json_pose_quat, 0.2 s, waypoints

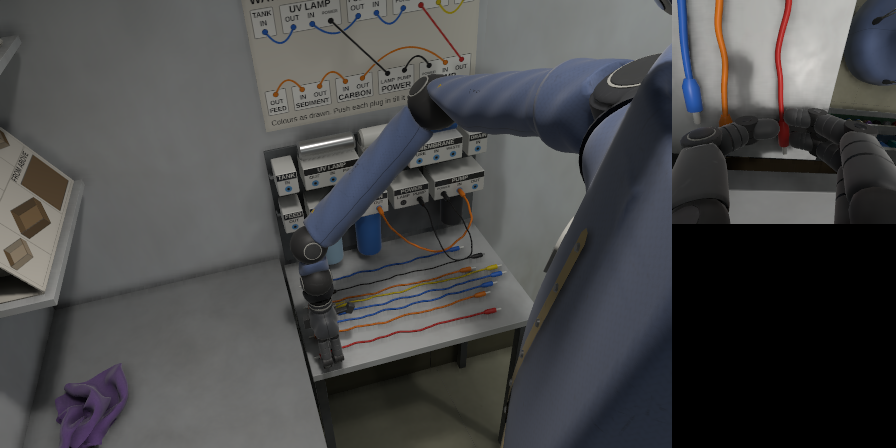R 663 -340 721, -3 3 -100, -65 76 5, 7, tips 0 -17 157, 15 9 160, -15 16 159. Base. Camera 155 474 1883, 38 -70 -61, -91 -41 -9
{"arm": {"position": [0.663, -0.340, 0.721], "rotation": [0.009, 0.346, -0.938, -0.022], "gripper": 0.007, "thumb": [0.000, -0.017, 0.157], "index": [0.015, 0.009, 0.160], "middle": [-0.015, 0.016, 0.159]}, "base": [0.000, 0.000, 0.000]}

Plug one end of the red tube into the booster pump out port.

{"arm": {"position": [0.662, -0.340, 0.719], "rotation": [0.010, 0.346, -0.938, -0.023], "gripper": 0.000, "thumb": [0.000, -0.012, 0.155], "index": [0.015, 0.004, 0.158], "middle": [-0.015, 0.011, 0.157]}}
